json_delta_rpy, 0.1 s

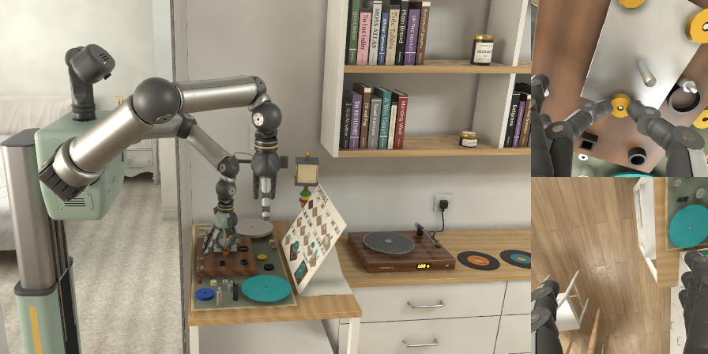R 571 -199 453, 0 0 -100, 0 100 0, 126, tips 0 -75 145, 23 74 147, 0 74 147, -23 74 147. L 443 317 74, -2 -1 -100, 92 40 -2, 11, tips 0 17 144, 23 -78 145, 0 -13 145, -23 -83 144. Base. Camera 519 -1475 954, 4 95 -32, 100 -3 2

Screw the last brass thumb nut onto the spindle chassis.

{"left": {"grip": 0.00}}
